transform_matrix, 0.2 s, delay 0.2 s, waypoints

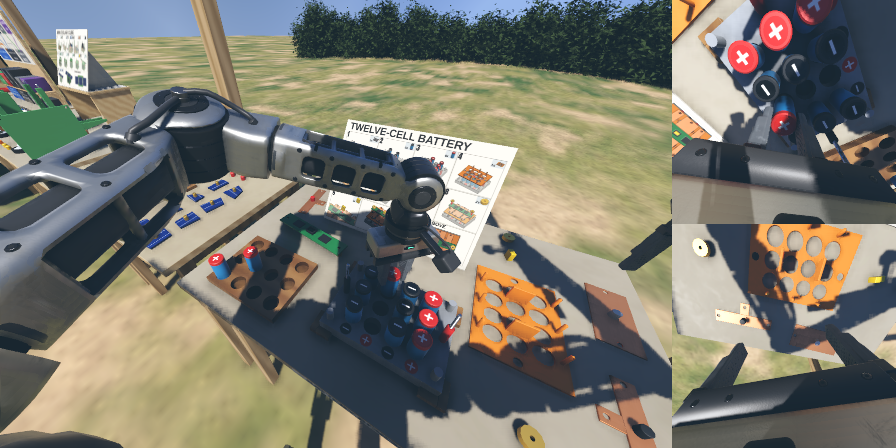R 380 -400 182, 0 0 -100, 99 12 0, 110. L 412 -37 89, 0 0 -100, -45 89 0, 32. Base. Head 12 41. Camera 123 17 460, 74 16 -65, 21 -98 0
right matrix: -0.123 0.992 0.001 0.380 0.992 0.123 0.001 -0.400 0.001 0.001 -1.000 0.182; gripper: 0.110
left matrix: -0.894 -0.448 -0.002 0.412 -0.448 0.894 0.000 -0.037 0.002 0.000 -1.000 0.089; gripper: 0.032
base: 0.000 0.000 0.000
head: 0.207 0.712

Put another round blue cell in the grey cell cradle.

right matrix: -0.137 0.991 0.001 0.380 0.991 0.137 -0.001 -0.400 -0.001 0.001 -1.000 0.183
left matrix: -0.896 -0.443 0.001 0.412 -0.443 0.896 -0.004 -0.037 0.001 -0.004 -1.000 0.067; gripper: 0.021
base: -0.001 0.000 0.000
